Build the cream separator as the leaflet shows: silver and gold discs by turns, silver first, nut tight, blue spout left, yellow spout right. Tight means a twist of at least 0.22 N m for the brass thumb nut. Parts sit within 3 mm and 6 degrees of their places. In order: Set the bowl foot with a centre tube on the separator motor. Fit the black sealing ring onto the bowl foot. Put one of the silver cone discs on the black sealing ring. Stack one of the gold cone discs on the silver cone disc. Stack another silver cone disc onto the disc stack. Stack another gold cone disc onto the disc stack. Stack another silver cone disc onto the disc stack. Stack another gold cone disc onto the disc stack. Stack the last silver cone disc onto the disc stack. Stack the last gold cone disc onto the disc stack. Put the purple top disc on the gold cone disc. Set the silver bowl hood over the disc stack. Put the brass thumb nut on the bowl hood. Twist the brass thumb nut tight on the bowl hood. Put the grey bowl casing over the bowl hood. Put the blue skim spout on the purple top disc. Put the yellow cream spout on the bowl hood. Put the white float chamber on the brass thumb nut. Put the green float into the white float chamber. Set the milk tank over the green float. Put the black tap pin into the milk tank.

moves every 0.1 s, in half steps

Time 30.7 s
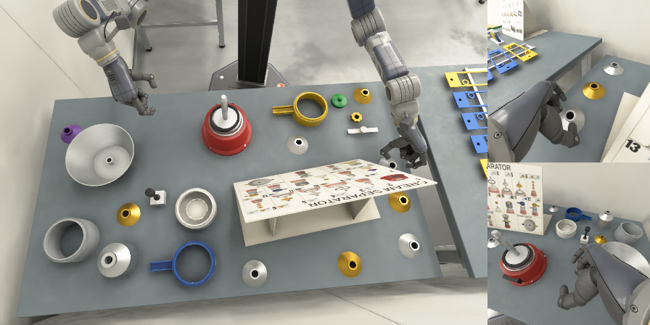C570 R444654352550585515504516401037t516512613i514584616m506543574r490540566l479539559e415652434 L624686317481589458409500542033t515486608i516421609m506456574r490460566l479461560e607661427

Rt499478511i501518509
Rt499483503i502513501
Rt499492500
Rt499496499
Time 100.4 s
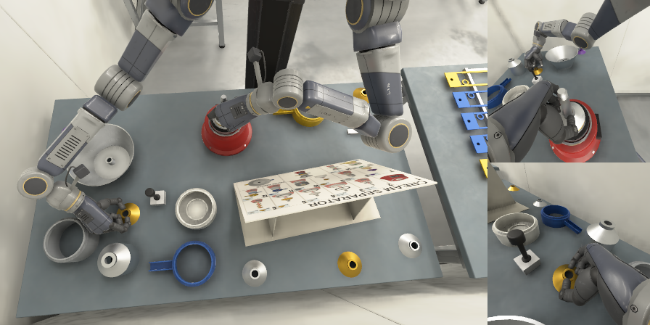C570 R420693279541588522546500411012t517526606i518563608m506544574r490540566l478539560e422646355 L491664348479589541589500546012t517472607i518437609m507454563r490458556l478459551e597649326

Rt500500499i500499499
Rt501502498i501496497m500500498r500500498l500500498
Rt500504498i501495497m500500497r500500497l501500497
Ri501496498m500500497r500500497
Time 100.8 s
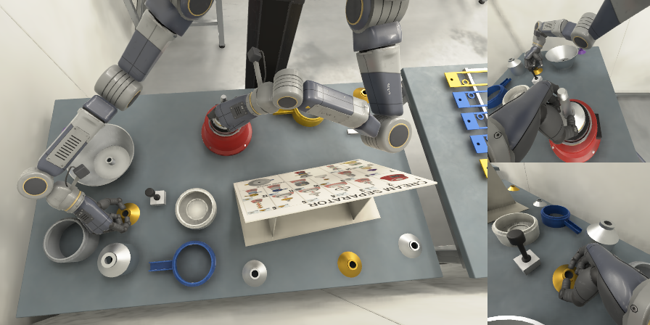C570 R420693279541588522546500411012t518527606i518563608m506544572r490540564l479539558e422646355 L491664348479589541589500546012t517472607i518437609m507454563r490458556l478459551e597649326

Ri501495498m500500497r500500497l501501497
R504482502m500500497r500500497 Lt499498499i500503499
R504452502500496500500m500500497r500500497l500500498 L503498500t500501500i500501500
R508422503500490500500m500500497r500500497l500500498 L506482495t500502500i500498500
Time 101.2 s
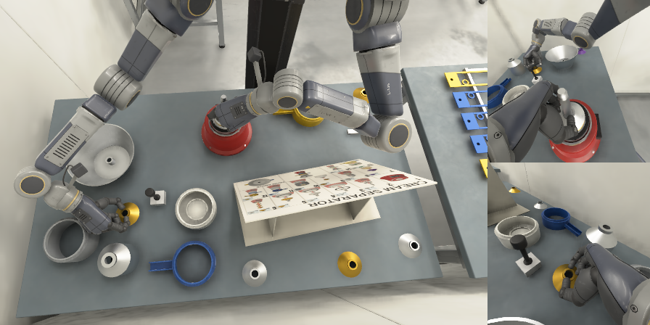C570 R420689279541588522547501412011t518528607i518563608m506544568r490540561l479540555e422645356 L491664348479589541589499546012t517472608i518437609m507454563r490458556l478459551e597649326

R520400504500484500500 L511458482t500503501i500497500
R534396508500482500500m500500497r500501497l500501498e486472491 L520434474500496500500t499506500i499492500m500501502r500501502l500501501
R546398513500482500500 L527418470500488500500t498513502i498485499m500501505r500501504l500501503
R557406519500482500500t499503498m500500497l500501498 L539412465500480500500t498510500i498487500m500500506
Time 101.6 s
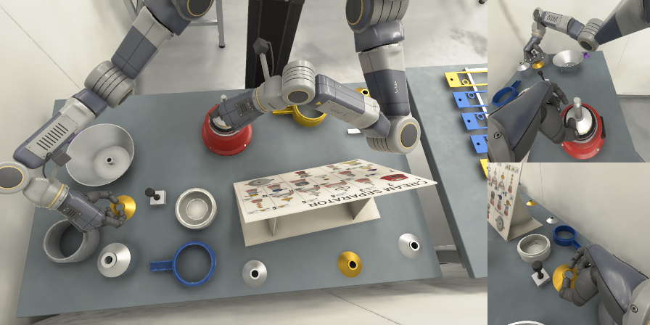C570 R426667280537589527558501418011t518528607i518563608m506544565r490541558l479541553e419641354 L494651343477589540587500550023t516480608i517428609m507455565r490459558l478460552e598642321

R569416524499480499500m500501498r499501499 L550414460500476500500t499506500m500500506r500501506l501501505e531456483
R576424531500480497500e499496499 L563424454500474500500m500500505r500501505e546458494
R583434539501482499500e485490511 L572434452500474500500m500501505r500501505l500500503e556466506
R584442546500482500500r500501499e475484520 L578442449500474500500r500500502l500500502e561474518
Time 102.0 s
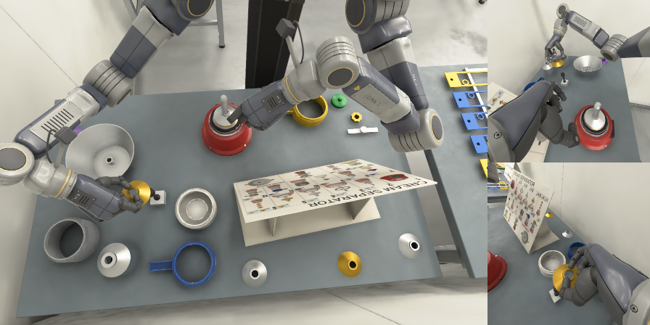C570 R442650287533589532569500428011t518528607i518563608m506545563r490542557l478541551e418640355 L507634332470589535576500566033t515486608i515420609m507456572r490460564l479461557e607633320

R586450552501482499500e472478522 L582448448500474500500r500500502l500500502e562480525
R586456557501482499500e470474524 L585454445501474499500r500500501e561486532
R586464563500480497500e478480520 L587460444501474499500e559490536
R583470568500482497500e483486517 L590464444500474500500e554494540
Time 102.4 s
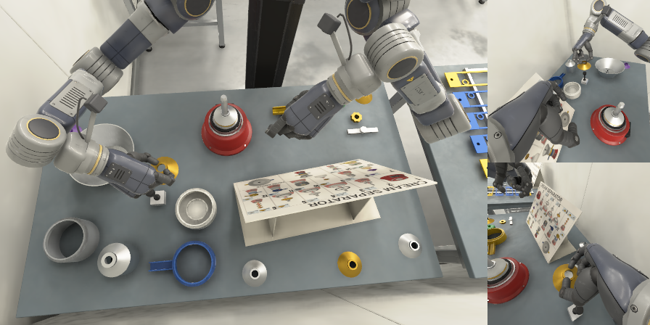C570 R460641300528589537579501439011t518528607i518563608m506545563r490542556l478541551e412635360 L525624320463589529561500579033t515486608i515420609m507456574r490460566l478461559e620630327

R579474574500482497500e486490518 L590468444500474500500e550498541
R575478578501482499500e494498511 L590472444500474500500e544498541
R570482582501482499500e501508507 L591476446500476500500e539498540
R567484587500482497500e504514507 L591480446500476500500e535500539
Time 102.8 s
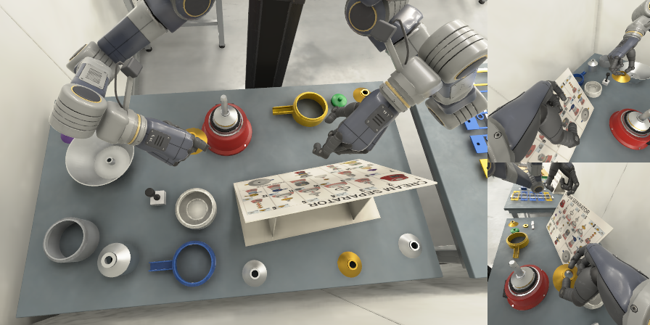C570 R476636318522589541587501450011t518528607i518563608m506545563r490542556l478541551e410635363 L545617308458588521544500590033t515486608i515420609m507456574r490460566l478461559e630630336

R563488591500482497500e504514507 L592484444500474500500
R556492595501482499500 L592488444500474500500
R548496596501482499500 L592492444499474499500
R539502586500484497500 L592496444499474499500
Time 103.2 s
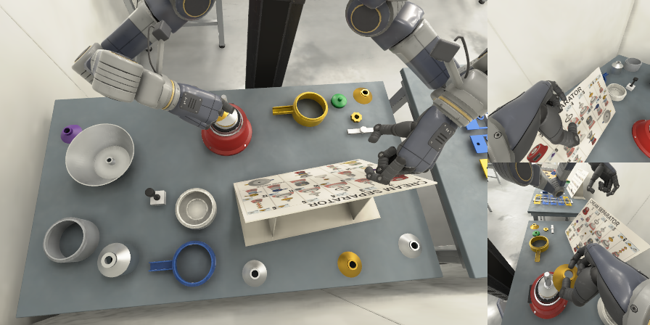C570 R488635338517589543593501463011t518528607i518563608m506545563r490542556l478541551e411638365 L566615295454588512526500597033t515486608i515420609m507456574r490460566l478461559e636630344

R526510568500488497500 L591502446500472500500e517498528
R513510542500492500500 L591508446500472500500e514502528
R505504517 L591514446499474499500e510502523
L588522445499474499500e507506520
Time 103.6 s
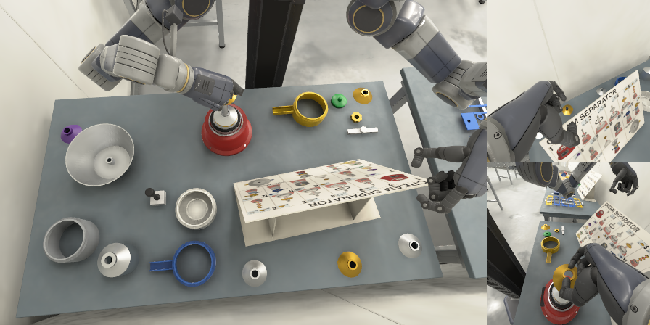C570 R492636348514589544595500469011t518528607i518563608m506545563r490542556l478541551e412641367 L587616282453588503506500600033t515486608i515420609m507456574r490460566l478461559e639631350

R500500500501500499500 L587530447499474499500e505510517
L585538451499474499500e502516517
R500498503 L581546452500472500500e498520515
L575556455500472500500e493526517
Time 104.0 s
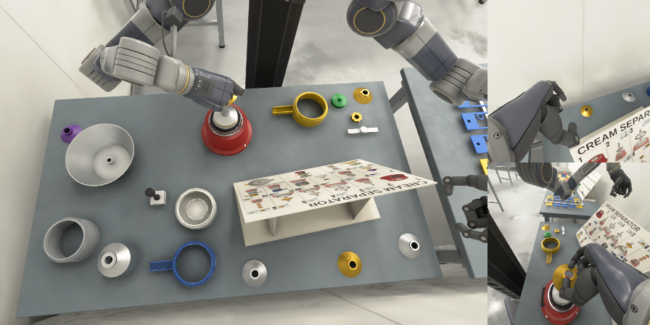C570 R492636348514588545595500469011t518528607i518563608m506545563r490542556l478541551e412642367 L606625270453588494486499599033t515486608i515420609m507456574r490460566l478461559e640634354

L569568460499474499500e489532518
L560578465499474499500e486540520
L553586469499474499500e482544519
L544592474499472499500e478548520
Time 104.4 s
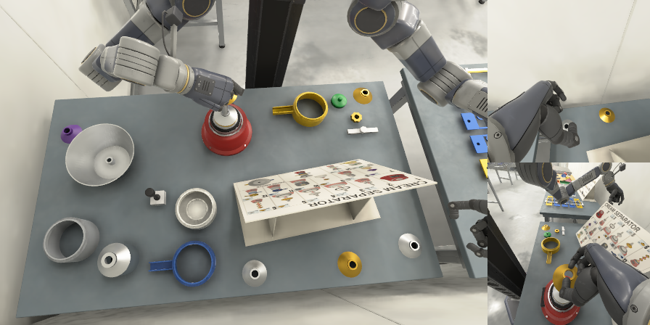C570 R492636348514588545595500469011t518528607i518563608m506545563r490542556l478541551e412641367 L620642261456588485467499594033t515486608i515420609m507456574r490460566l478461559e637642358

L534596481499472499500e472550522
L525600486499474499500e468552524
L519604488500474500500e465552524
L515604492499474501500e461550522
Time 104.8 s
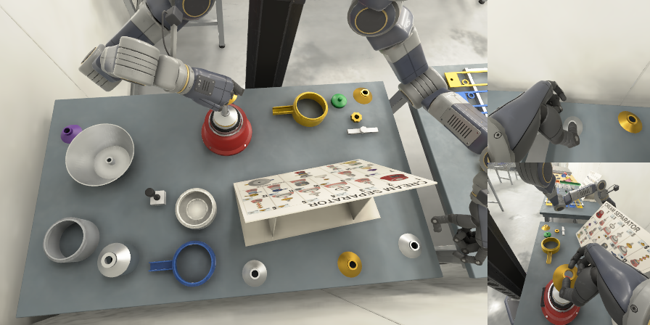C570 R492636348514588545595500469011t518528607i518563608m506545563r490542556l478541551e412641367 L627665257460588476448499586033t515486608i515420609m507456574r490460566l478461559e630653363

L507596496499476499500e459544520
L504584499499478499500e462538518
L500572500499482499500e468530512
L500548503500488500500
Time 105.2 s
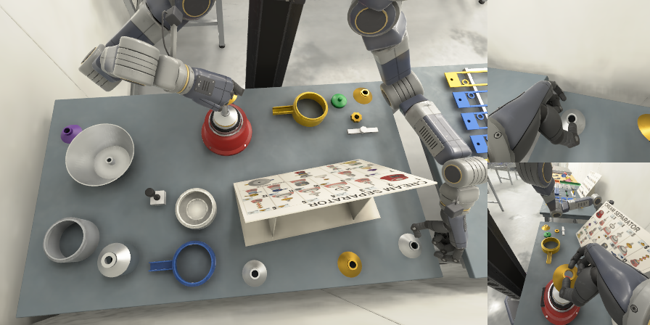C570 R492636348514588545595500469011t518528607i518563608m506545563r490542556l478541551e412641367 L629684256464588469435500576033t515486608i515420609m507456574r490460566l478461559e622662367

L500520503
hold
L499498501
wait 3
R497502503 L497496503
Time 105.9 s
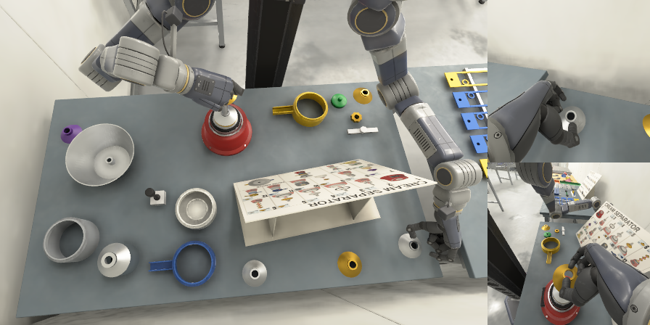C570 R492636348514588545595500469011t518528607i518563608m506545563r490542556l478541551e412641367 L629687256465588469433500575033t515486608i515420609m507456574r490460566l478461559e621663368

hold
Rt498503497r500501500
hold
hold
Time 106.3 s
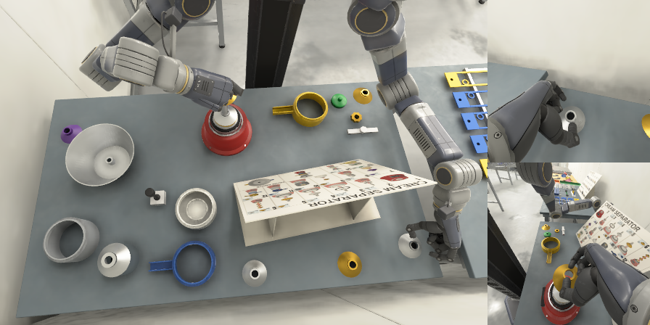C570 R492637348514588545595500469011t517528607i518564608m506545563r490543556l478541551e412642368 L628686256465588469433500575033t515486608i515420609m507456574r490460566l478461559e620663368

R500506503501500501500 L497514500t501495498i501505499
R500516503 L497530500
R500526503501500501500e502512514 L497532500
R499536501 L499522501t501495500i501505500
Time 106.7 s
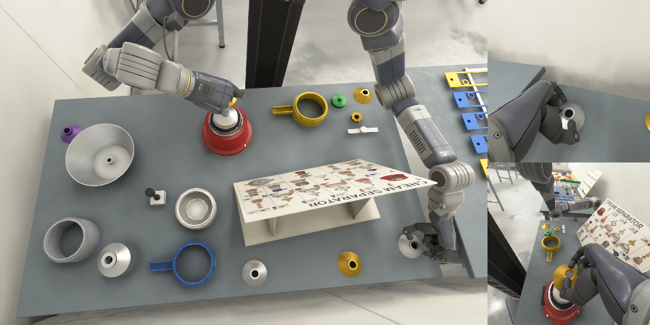C570 R492640348514588546595501469011t517528607i518564608m506545563r490543556l478541551e413643369 L628692256465588469433499575026t516481606i516425608m507456574r490460566l478461559e619664368

R500554503 L500512503i501505500
R500568503e519542542 Li500505500
R500570503e504522547 Li500505500
R499566501e500512545 Lt500499500i500505500
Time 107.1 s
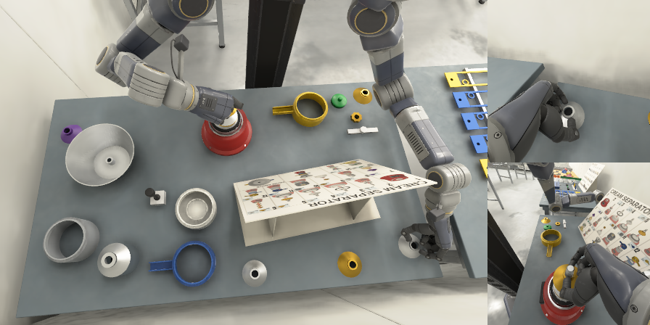C570 R492654348514588546595502469011t517528607i518564608m506545563r490543556l478541551e415651378 L628693256465588469433500575019t517477607i517431608m507456574r490460566l478461559e618665368

R497552503499500501500e507514534 Lt500497500i501505500
R499536501e509514522 Lt500496500i501505500
R499518501 Lt501496500i501505500
Lt500496500i500505500
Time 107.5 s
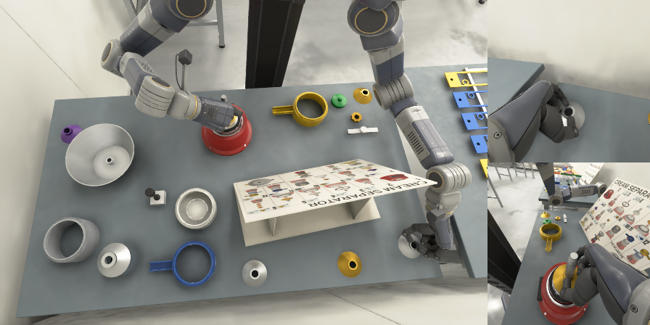C570 R492662348513588546595502469011t517528607i518564608m506545563r490543556l478541551e417653384 L628693256465588469433500575012t517473607i518437608m507456574r490460566l478461559e618664368

R499500501 Lt500498500i500503500
Lt500499498i500503498r500500499
Lt500496497i501505497m500500497r500500497l501500498
hold
Rt500502499i501495499 L499494501m500500497r500500497l501500497
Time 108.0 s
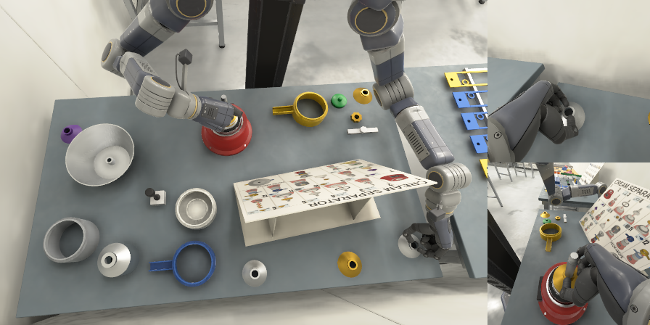C570 R492662348513588546595502469011t517528607i518564608m506545563r490543556l478541551e417653384 L628693256465588469433500575011t517473607i518437608m507456571r490460564l479461558e618664368

Rt500501500i500498500 L499466501499504499500t500497498m500500497r500500497
R499494499t500499500i500501500 L497434500499508499500m500500497r500500497l500500498
R495474488t499497500i499503500 L494412500500514500500m500500497r500500497l500500498e538466482
R491452475t499496500i499504499 L489400499500520500500e547456477
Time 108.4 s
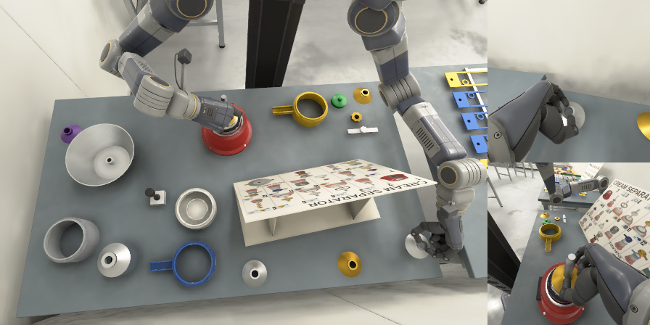C570 R491660347513588546595502469013t517527607i518565609m506545563r490543556l478541551e416652382 L627681256463588471438500578011t518472607i518437609m507456568r490460560l479460555e623661366

R489438461500504500500t499491501i499510499m500499504r500499502l500499502 L483394499500524500500t499498498i501506497m500500497r500499497l500499498
R489434448500510500500t499488502i498513501m500500506r500500504l500499503 L475392499500524500500
R490442429500514500500t499491501m500500506r500499504 L465394499500524500500
R491454414501516499500m500500506r500497504l501499505e492452440 L455396500501524501500m500499498r499499498l500499498e530446462
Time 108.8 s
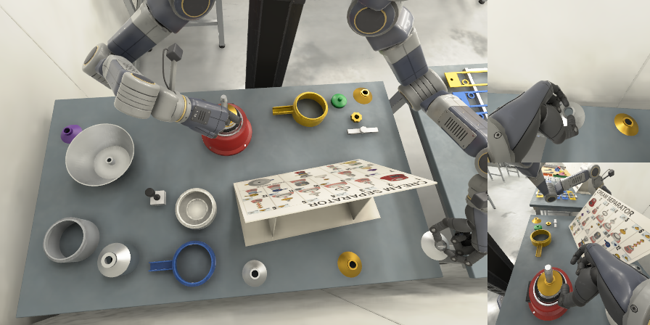C570 R489647335516588544593502463031t515515608i516578609m506544569r490542560l478540554e412642368 L622658255459589478453501588011t518472607i518437608m507456565r490459558l479459553e631650360

R492464408500518497500t500499500m500499505r500498504e498454443 L448402501500524503500e525444462
R494470403499518499500r500499505l501499504 L440408502499524501500e518448460
R496478402499518501500m500500502l500500502 L432414505500524500500m500500499r500498499
R497484401499518501500 L423420510500524500500
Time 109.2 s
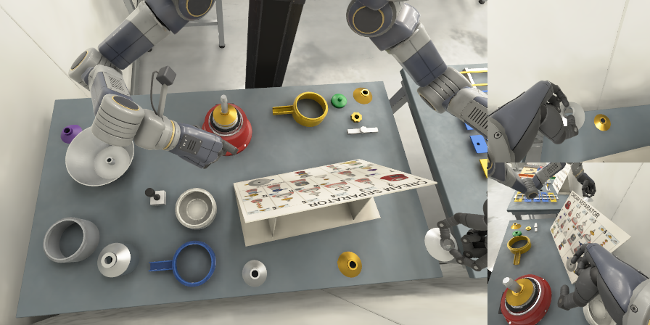C570 R489640313522588542587502451032t516514608i515579609m506543574r490540565l479539559e413633356 L609638256455588486470500595012t518472607i518437608m507455563r490458556l478459551e635639351

R497490401499518499500l500500501 L417428512500522500500
R494496401499518499500e520468453 L411436515500522500500
R494506401499518501500 L407442519500524500500
R495520405499518501500 L405448526500524503500e488466462
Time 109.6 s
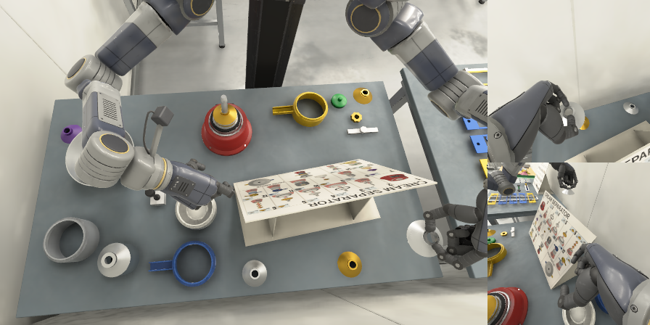C570 R488639290527588539580502440032t516514608i515579609m506544574r490540566l479539560e418627345 L589624259454589494487500599012t518472607i518437608m507455563r490457556l478459551e634631342

R496542418499518501500 L403458530500524503500e486468464
R497560433499516501500 L402464534500524500500
R498562462497514500500 L401470540500524500500
R498552486497510500500 L401474543500524500500
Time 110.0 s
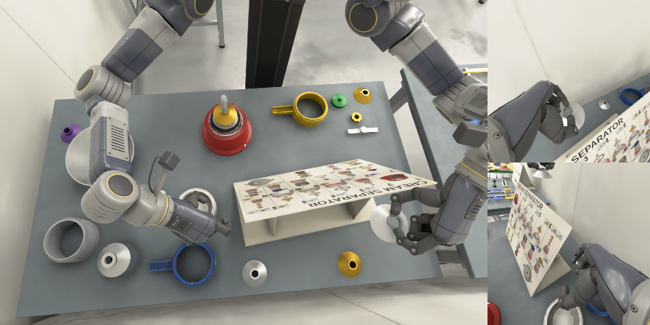C570 R488650275532588536572502431032t516514608i515579609m506544574r490540566l479539560e423629341 L568616266453588502505500600012t518472607i518437608m507455563r490457556l478459551e630625334

R499530499499506501500 L402480550500524500500
L403484554499524501500e472486469
L406488557500524503500e472488472
L409494560501522501500e464490468
